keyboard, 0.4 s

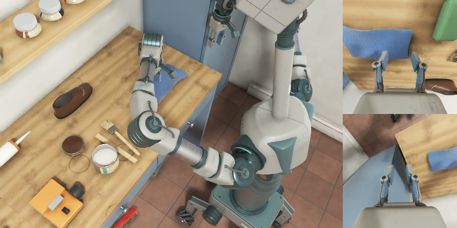R 234 912 991, 0 100 0, -83 0 -56, 30. L -23 973 807, 0 100 1, -59 1 -81, 57. Camera 1052, 4 82 56, 100 -5 0

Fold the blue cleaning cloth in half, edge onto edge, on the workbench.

L> a9 f53 s8 e1 z11
